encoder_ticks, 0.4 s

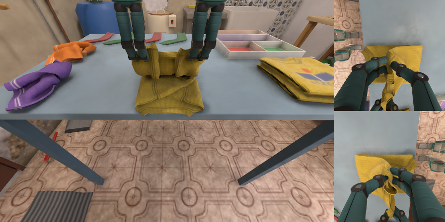R joints 105 44 -96 100 -88 68 77, 474 -67 118, 15 0 -99, -99 0 -15, 0, tips 0 -9 144, 12 8 145, -12 8 145. L joints 114 41 -108 99 -80 59 75, 474 59 118, 15 0 -99, 99 -1 15, 4, tips 0 11 144, 12 -10 145, -12 -10 145. Torso joints 483. Base. Head 0 46. Camera 189 0 220, 70 0 -72, 0 -100 0
3241,2553,959,3184,1046,2820,2922,0,0,-9,144,12,8,145,-12,8,145,3347,2516,818,3169,1137,2714,2905,4,0,11,144,12,-10,145,-12,-10,145,483,0,0,2048,2047,2569

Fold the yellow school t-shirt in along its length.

3227,2555,918,3289,893,2779,3074,0,0,-3,141,12,5,144,-12,4,144,3353,2504,767,3269,967,2649,3089,0,0,4,141,12,-6,144,-12,-6,144,483,0,0,2048,2047,2570
